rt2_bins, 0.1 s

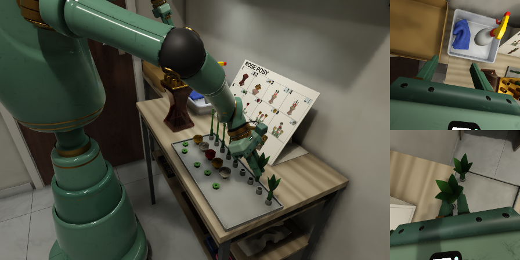R 459 -526 891, 22 -53 -82, -92 -40 1, 10. L 566 261 1162, 38 -4 -93, -12 -99 0, 70. Base. Camera -7 -906 1393, 45 72 -53, 85 -52 1

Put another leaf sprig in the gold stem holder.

0 126 143 139 128 128 136 255 128 128 128 128 128 128 92 128 128 128
